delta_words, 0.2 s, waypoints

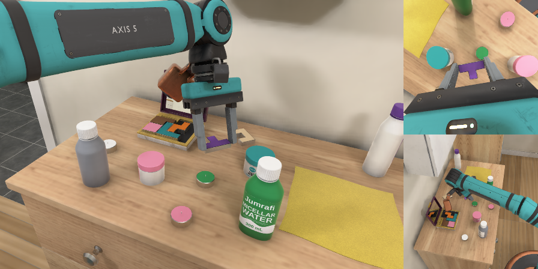R 47 323 487, 16 92 -35, -91 0 -42, 58. Camera 404, 3 54 84, 100 -5 0

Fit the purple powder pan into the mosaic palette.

R left 40 down 3 away 67 tipaway 1 ccw 27 close 5
